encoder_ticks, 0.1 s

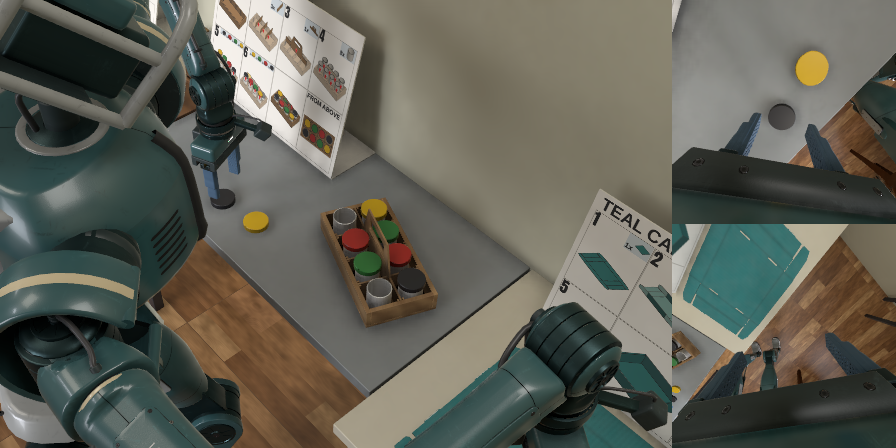R joints 94 55 -75 84 -89 108 -150, 500 -344 343, 0 0 -100, 0 -100 0, 110. L joints 1 110 -65 137 47 -34 27, 157 400 61, 1 0 -100, -50 -86 0, 62. Torso joints 441. Base. Camera 269 -727 1124, 6 68 -73, 100 -8 1
3123,2669,1190,3008,1035,3281,345,110,2060,3296,1312,3605,2584,1657,2358,62,441,0,0,2048

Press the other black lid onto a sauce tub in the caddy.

3123,2670,1190,3008,1034,3281,345,110,2057,3277,1282,3585,2540,1671,2379,62,441,0,0,2048
